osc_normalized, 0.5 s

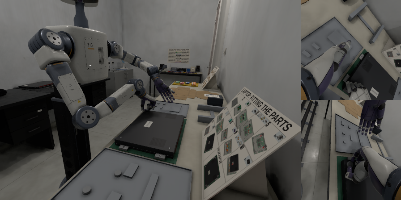R 381 152 20, 1 2 -100, 49 87 2, 10, tips 18 29 107, 18 63 108, 6 45 70, -9 41 62, -21 41 56. L 466 256 110, 30 -81 -50, -54 -58 61, 30, tips 56 -104 74, 27 -143 97, 4 -154 102, -18 -145 97, -40 -123 85. Base. Camera 688 -690 380, -31 90 -30, 94 33 3

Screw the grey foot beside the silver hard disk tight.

[0.001, 0.001, 0.008, 0.000, 0.000, 0.000, 0.79, -0.103, 0.010, -0.001, 0.082, -0.012, 0.001, 0.000, 0.000, 0.000, 0.000, 0.000, 0.000, 0.000, 0.000, 0.000, 0.000, 0.000, 0.000, 0.000, 0.000, 0.000, 0.39, 0.000, 0.000, 0.000, 0.000, 0.000, 0.000, 0.000, 0.000, 0.000, 0.000, 0.000, 0.000, 0.000, 0.000, 0.000, 0.000, 0.000, 0.000]
